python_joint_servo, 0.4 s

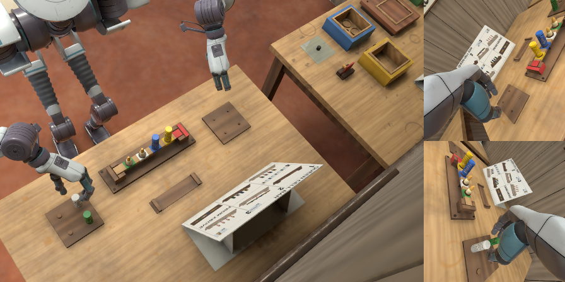R joints 130 72 -82 131 73 -61 11, 651 -227 118, 28 -15 -95, 66 75 7, 43, tips 22 26 154, 30 89 155, 6 90 154. L joints 149 91 -88 135 79 -75 20, 567 391 190, 15 21 -96, -93 37 -7, 32, tips 21 -32 153, 30 -84 154, 6 -84 154. Torso joints 279. Base. Camera 1195 -290 1449, -31 36 -88, 56 81 14
right.servo_j([2.272, 1.253, -1.438, 2.295, 1.277, -1.061, 0.197])
right.gripper.move(0.043)
right.move_thumb(0.022, 0.026, 0.154)
right.move_index(0.030, 0.089, 0.155)
right.move_middle(0.006, 0.090, 0.154)
left.servo_j([2.604, 1.586, -1.535, 2.364, 1.383, -1.312, 0.357])
left.gripper.move(0.032)
left.move_thumb(0.021, -0.032, 0.153)
left.move_index(0.030, -0.084, 0.154)
left.move_middle(0.006, -0.084, 0.154)
torso.move(0.279)
base.move(0.000, 0.000, 0.000)

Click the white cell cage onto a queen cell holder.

right.servo_j([2.267, 1.258, -1.479, 2.301, 1.241, -1.030, 0.209])
right.move_thumb(0.021, 0.026, 0.154)
right.move_index(0.030, 0.090, 0.154)
left.servo_j([2.600, 1.586, -1.539, 2.366, 1.379, -1.308, 0.358])
left.move_thumb(0.021, -0.031, 0.153)
torso.move(0.281)
